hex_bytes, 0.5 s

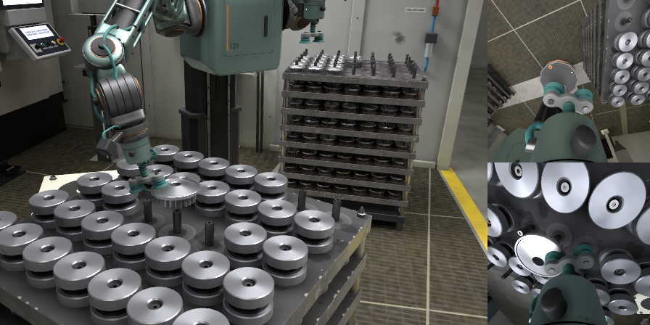R -182 383 803, 22 98 0, -98 22 3, 0. L 180 147 1198, 0 100 0, -82 0 -57, 40. Camera 585, 1 38 93, 100 -2 0

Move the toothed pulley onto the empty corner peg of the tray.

76651982F7DE7E680DFFF8007FF800800800800000
